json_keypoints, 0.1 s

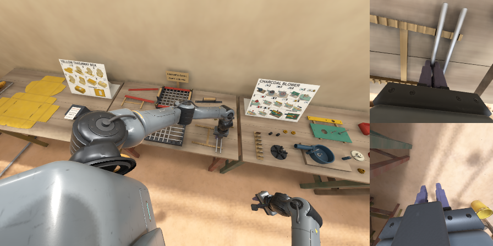R 554 -130 874, 0 -1 -100, 0 -100 1, 24. L 556 316 845, 0 0 -100, 82 -57 0, 9. Base. Head 68 60. Camera 185 62 1710, 19 46 -87, 93 -37 0
{"right": {"points": [553.9, -128.9, 994.5, 554.2, -107.6, 874.4, 554.2, -151.4, 874.6]}, "left": {"points": [555.9, 315.6, 964.9, 568.0, 307.6, 844.9, 544.1, 324.1, 844.9]}, "base": [0.0, 0.0, 0.000], "head": [1.187, 1.048]}

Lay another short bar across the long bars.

{"right": {"points": [554.1, -128.6, 994.6, 554.3, -107.3, 874.5, 554.4, -151.1, 874.7]}, "left": {"points": [556.5, 317.4, 981.9, 565.0, 312.0, 861.9, 548.5, 323.4, 861.9]}}
